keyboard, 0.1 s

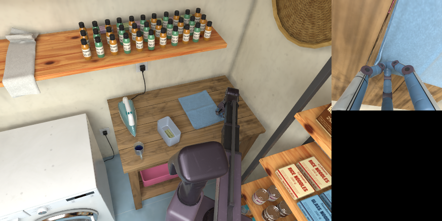R 440 1214 974, -3 100 9, -27 -10 96, 0, tips 0 -5 147, 6 3 146, -4 5 146. Camera 1250, 3 77 64, 100 -4 0

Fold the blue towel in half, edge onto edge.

> z47 thumb 0 1 -1 index 0 -1 -1 middle 0 -1 -1
